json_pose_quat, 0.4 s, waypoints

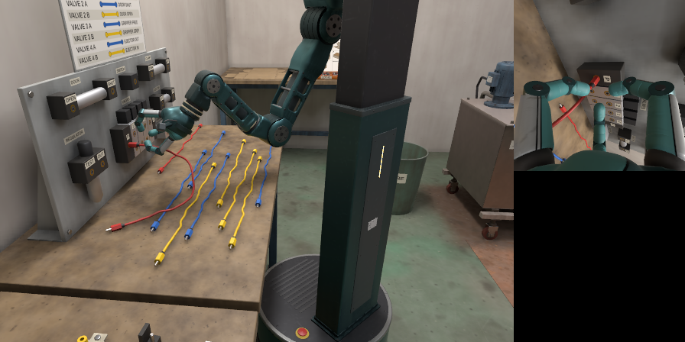R 259 522 968, 71 57 -40, 63 -28 72, 32, tips 0 -25 137, 21 12 136, -21 12 136. Base. Camera -690 864 1290, 71 -56 -42, -62 -78 -2
{"arm": {"position": [0.259, 0.522, 0.968], "rotation": [0.062, 0.588, 0.596, 0.543], "gripper": 0.032, "thumb": [0.000, -0.025, 0.137], "index": [0.021, 0.012, 0.136], "middle": [-0.021, 0.012, 0.136]}, "base": [0.000, 0.000, 0.000]}

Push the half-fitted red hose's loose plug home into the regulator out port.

{"arm": {"position": [0.243, 0.540, 0.965], "rotation": [0.130, 0.401, 0.688, 0.590], "index": [0.021, 0.012, 0.137], "middle": [-0.021, 0.012, 0.137]}}
